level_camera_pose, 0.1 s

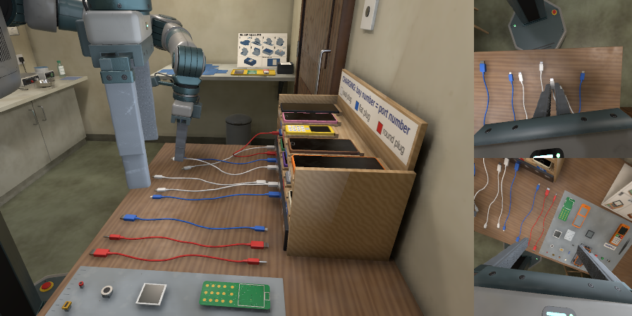R -124 163 346, 0 100 0, 18 0 -98, 128. L -164 359 733, -18 98 -1, -4 0 100, 11. Camera 416, 0 45 89, 100 0 0
R469541336500600500518500402128 L459590433482598499496500600011

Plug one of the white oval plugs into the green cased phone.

L462587433483599496475500597000
